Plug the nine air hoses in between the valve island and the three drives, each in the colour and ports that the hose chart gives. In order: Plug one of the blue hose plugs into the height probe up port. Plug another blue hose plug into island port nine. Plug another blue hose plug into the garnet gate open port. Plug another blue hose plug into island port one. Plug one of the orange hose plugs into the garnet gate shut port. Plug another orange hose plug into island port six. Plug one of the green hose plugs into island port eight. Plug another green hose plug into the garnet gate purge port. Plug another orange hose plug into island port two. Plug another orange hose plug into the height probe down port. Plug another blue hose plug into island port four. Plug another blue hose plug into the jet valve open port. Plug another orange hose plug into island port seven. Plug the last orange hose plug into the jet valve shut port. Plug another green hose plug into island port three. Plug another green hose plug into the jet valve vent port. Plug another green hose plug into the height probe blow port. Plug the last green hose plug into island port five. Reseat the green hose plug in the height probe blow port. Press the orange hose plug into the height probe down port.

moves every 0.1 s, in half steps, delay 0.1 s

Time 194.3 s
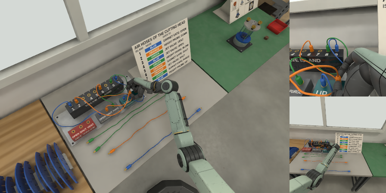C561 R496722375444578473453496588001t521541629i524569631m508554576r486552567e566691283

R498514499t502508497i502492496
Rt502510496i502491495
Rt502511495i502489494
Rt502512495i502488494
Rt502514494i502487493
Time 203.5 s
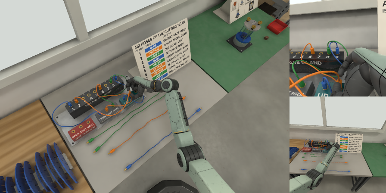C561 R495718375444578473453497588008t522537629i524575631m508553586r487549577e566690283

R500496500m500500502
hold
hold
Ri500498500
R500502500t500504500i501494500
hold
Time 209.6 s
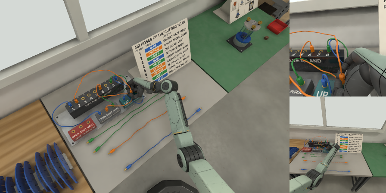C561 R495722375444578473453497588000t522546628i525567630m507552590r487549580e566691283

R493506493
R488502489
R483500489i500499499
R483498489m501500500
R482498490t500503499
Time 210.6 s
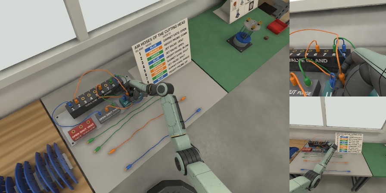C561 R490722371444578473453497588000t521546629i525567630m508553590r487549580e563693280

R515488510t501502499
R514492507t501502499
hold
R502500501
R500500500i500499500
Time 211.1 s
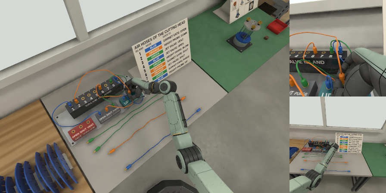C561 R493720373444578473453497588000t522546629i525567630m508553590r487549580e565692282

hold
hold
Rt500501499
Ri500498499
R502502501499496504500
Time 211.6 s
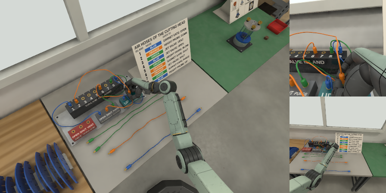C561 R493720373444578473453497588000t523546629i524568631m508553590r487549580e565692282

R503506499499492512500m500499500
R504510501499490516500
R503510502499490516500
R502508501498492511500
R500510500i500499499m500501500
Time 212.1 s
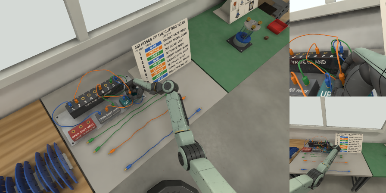C561 R493721373438571467447492584000t522545628i525567631m508552590r487549580e567690285

R499510497
R499508497
R500508500
R500508500t500501500
R500508500
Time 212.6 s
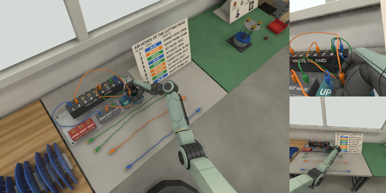C561 R493723373437570467446492584000t523546628i525567630m508553589r487549579e567689285

R500510500500500500500
hold
Rt499501500r500500501
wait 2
R500504500t499498500i499503500m500500501
R498500499t499496500i499504500
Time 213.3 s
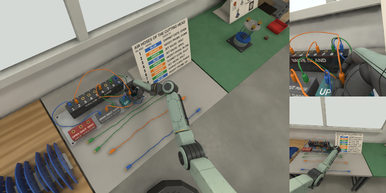C561 R493724373438571468446491584000t522545629i525567630m508553589r486548579e567689285

Ri499505499
R500498500
R502494501t501499500i500501500m500499500
R502492501
R500490500i500499501m500500499
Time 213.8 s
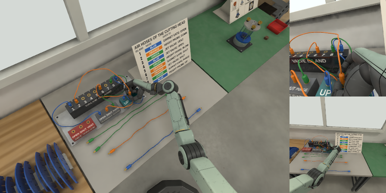C561 R493723373437570467446491584002t522541629i524572630m508552590r486548580e567689285

R500490500
R500494500
hold
hold
Rt500498500i500502500
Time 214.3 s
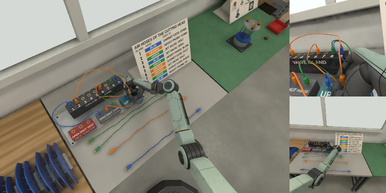C561 R493721373437570467446492584002t522541629i524572631m508552589r486548580e567689286

Rt500496500i500504500
hold
hold
R502500501
R504500505
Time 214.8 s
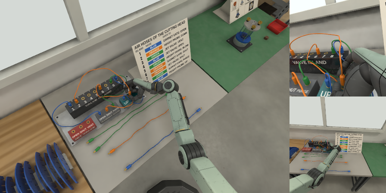C561 R493721373437570467446491584007t522538629i524575631m508552589r486548580e567689286

R506500509
R507500512
R505500511
R504500505
R502500501
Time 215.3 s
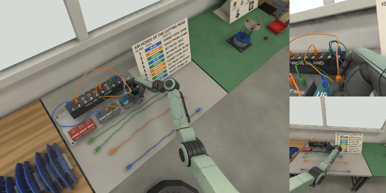C561 R495721376437570467446492584007t522537629i524576631m508552589r486548580e567687288

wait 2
Rt500505500i500496500
Rt500506500i500495500
Rt500506500i500495500
Rt500499499i500499499
Rt500502498i501497498m500500499r500500499
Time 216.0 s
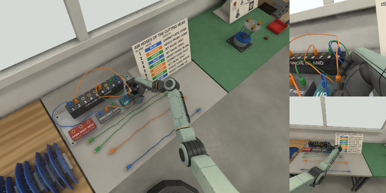C561 R495721376437570467446491584002t522541630i524572631m508552589r486548580e567687288

R499502502t500506496i501494496m500500496r500500496
Rt501509496i501492496
Ri501493497m500500496r500500496
Rt500510496m500500496r500500497
Rm500500496r500500497
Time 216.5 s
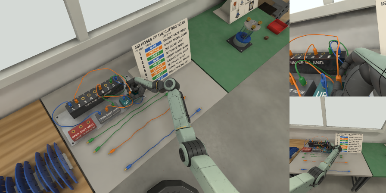C561 R495721375437570467446492584002t523540629i524570629m508553585r486548576e567687288

Rm500500496r500500497
R501500503m500500496r500501497
hold
Rt501510495m500500497r500501497
hold
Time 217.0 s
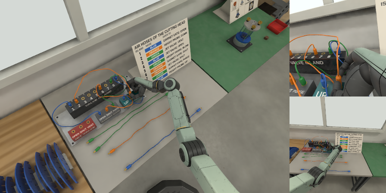C561 R495721376437570466446492584002t523540629i524570630m508553579r486549571e567686288

Rm500501498r500501497
R499500502
hold
Rm500501499r500501499
R499500502507500500500t501513493i502491496
R499498497518500502500t501514493
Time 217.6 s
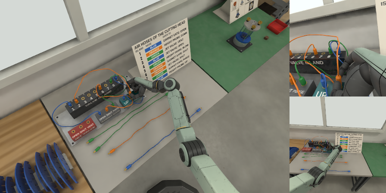C561 R495722376437571468446490584002t523540629i524570630m508554576r486551567e567687287

R499500494521500502500t500514492
R498502499i501491496
R498506503
R498506503
R496508502
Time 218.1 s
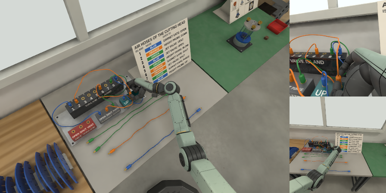C561 R495722375437573474446482582002t523541629i525569629m508554576r486551567e568691284

R494512501
R494512501
hold
hold
hold
Rt501517491i502489495
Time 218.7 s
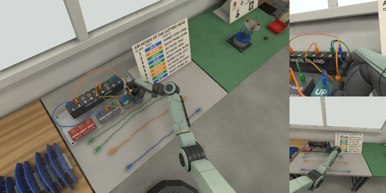C561 R495723375437573474446482582002t523540628i525569629m508554576r486551567e568691284

hold
R496510502t501518490
R494516501
R493520500
R493524500
R491526499
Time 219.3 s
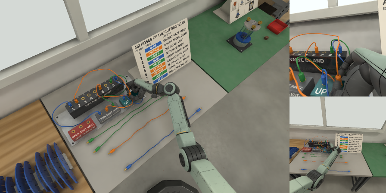C561 R495724375437573475446482582002t524541628i525569629m508554576r486551567e568691284

R491526499
R491522499t500517492i503486493
hold
R494508501
R499496502
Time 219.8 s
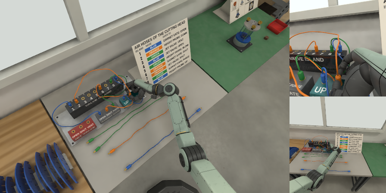C561 R495725375437574475446482582001t525541628i528568629m508554576r486551567e568691284

R499494502
hold
R497494501
hold
Rt500518491
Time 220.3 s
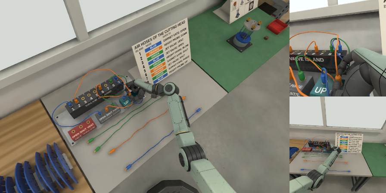C561 R495725375437573474446483583001t524541629i528568629m508554576r486551567e568691284

R499492502t499510497i498493497m500499503r500499502
R499486502t498494501i496508502m500498509r500498507
R502470504t498484502i496518503m500500509r500496509
R507454504t499482502i497520502m500498510r500497508
R514438505i497517501m500500506r500500507
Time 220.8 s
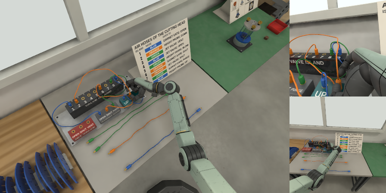C561 R495720376437573474446482582016t522531630i524580632m508553584r486548575e568691284

R516422506499500497500t499493500i498508500r500501504
R514412500501500496500t500498499i499503500
R512412489500500493500m500500501
R520430463500498493500
R530454438500498493500
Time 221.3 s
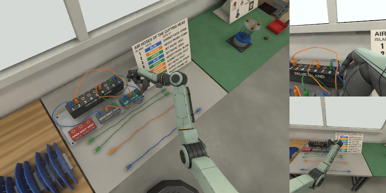C561 R499698374440576475446484583031t522522631i521591632m508553589r486548580e569689286

R535478420498498492500
R533492409498498492500
R527506403498498492500
R521516401497498491500
R511524401498498489500
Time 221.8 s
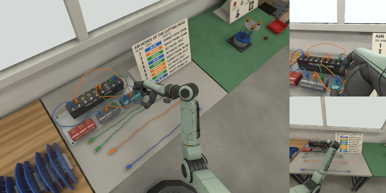C561 R508694351446581476445488583031t522522630i521591632m508552590r486548580e572700273

R499530401498496489500
R494536402498496489500
R492540405498498489500
R488540407498498492500
R484542405498498492500
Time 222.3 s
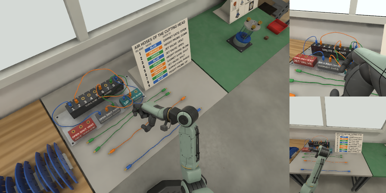C561 R508703324454586476444493583031t522522630i521591632m508552590r486548580e572711253

R484542405498498489500
R484542409498498489500
R483542411498498492500
R483544411500498493500
R485542415500500493500
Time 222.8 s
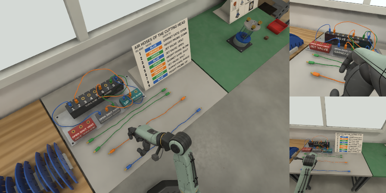C561 R504715299462589475444499583031t522522630i521591632m508552590r486548580e575718230

R486542421500500493500
R489544437499500494500
R492544454
R496544473498498499500
R498542489
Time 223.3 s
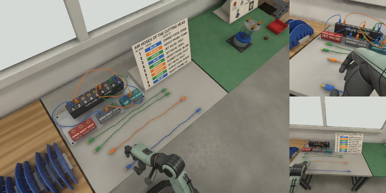C561 R502729281467591475443502582031t522522630i521591632m508552590r486548580e584719210

R498526496500500500500
R500510500
hold
hold
R498504499t500501498i500499498
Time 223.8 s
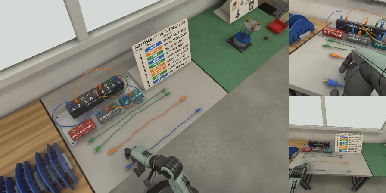C561 R501732280467591475443502582031t522522630i521591632m508552590r486548580e586719209

R495510497500498500500t501505498i501495498
R491518492t500508499i501492499
R488522489t500510500i501490500
R491522492t500508500i501489500
R496518495i501495500
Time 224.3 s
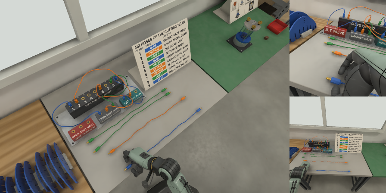C561 R499737278468591475443502582016t522532629i523580631m508552590r486548580e587719207

R499512497t501500500i500499500
Rt501500499i501496498m500500498r500500499
Rt501507497i502489496m500499496r500500496
Rt501514495i503483493
Ri502487495m500500496r500500496
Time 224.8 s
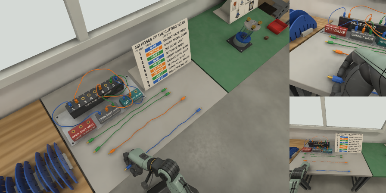C561 R499738278467591475443502582006t523536627i525571628m508552587r486549577e587719206

Rt500507499i501493499m500500496r500500497
Rt499502500i500497500m500500496r500500497
Ri500497500m500500496r500501497
R498504499m500500496r500501497
Rt500505499i501495499m500500496r500501497
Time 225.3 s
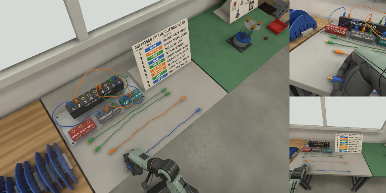C561 R499738278467591475443502582001t523540626i525568628m508552581r486549572e587719206

R500506500
Ri501494499m500501497r500501497
hold
hold
Rt500506499m500501499r500501499
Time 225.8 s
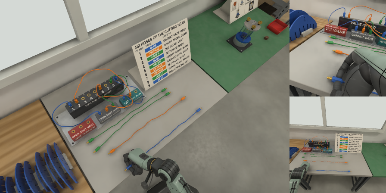C561 R499738278467591475443502582001t523539627i525567629m508553576r486551568e587719207

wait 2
R499502497
R499496497
R501488498
R500478500t501504498
R500468500t500502499i500497498
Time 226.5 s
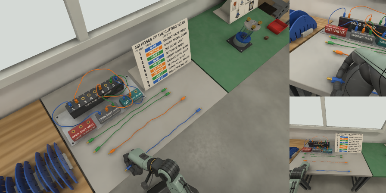C561 R499737278467591475443502582002t522540628i525567630m508554576r486551568e587719207

R499466497i500498499m500500501r500500501
R498478499m500500502
R500492500t501502499r500499502
Rm500500502
R500500500
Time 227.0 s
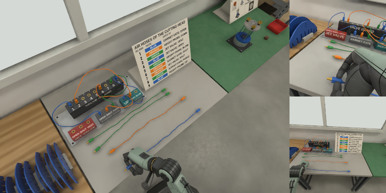C561 R499731278467591475443502582003t522539628i525567630m508554577r486551569e586719209

Rt501504499i501497499
R499494502i501496498
R496472507501500498500t501505499
R487456520505498496500m500500499r500501499
R470456545514496490500i500496498
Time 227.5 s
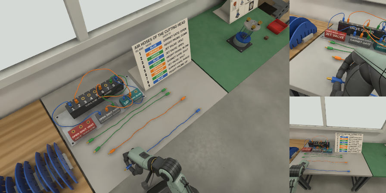C561 R498726279468592476443501582002t523539629i525567630m508554578r486550570e582719214

R454462568520496485500t500505498i500495498m500500498r500501498
R446460577522494481500i500496498r500500499
R446456577526492479500t501506498i501495498
R451454573529492479500i501494497
R454454568532494478500t501507497
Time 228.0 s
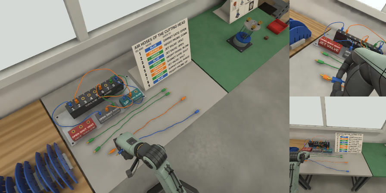C561 R487717297483598492438496579002t523539629i525567630m508554576r486551568e566716232

R455456564532494478500t501508497i501493496
R455458559531492480500t501509496i502492496
R456462557531492480500
R459466557532494478500
R460468560530494477500
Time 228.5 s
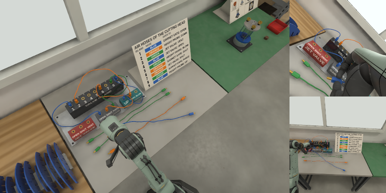C561 R476705316503598519431488572001t523540629i525567630m508554576r486551568e547708245

R457470560532492478500
R457474560531492480500
R457478560531492480500
R456482562532492478500
R453486562532492478500
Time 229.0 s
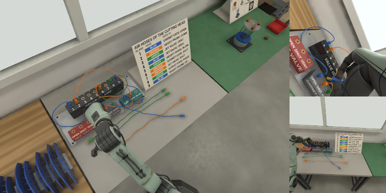C561 R465696334521586546424485563001t523540629i526567630m508554576r486551568e534700250

R451486566531492480500
R451488569531490480500
R451492573532490478500
R450498575531490480500
R450506570527492482500
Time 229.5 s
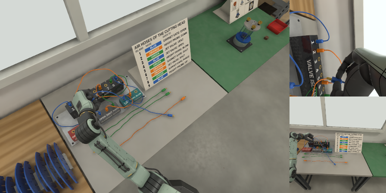C561 R452691354534564569416487553001t523540628i526567630m508554576r486551568e524690256

R455514564524492485500
R466534550521492487500
R480556533517494490500
R493562514512494493500
R498556503
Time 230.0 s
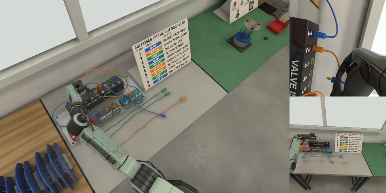C561 R442697370539542582412490547001t523540628i526567630m508554576r486551568e517681261

R501536498t500509496i500492496r500501499
R501514498
hold
Rt500506498i501494498m500501499
Rt500505498i501495498
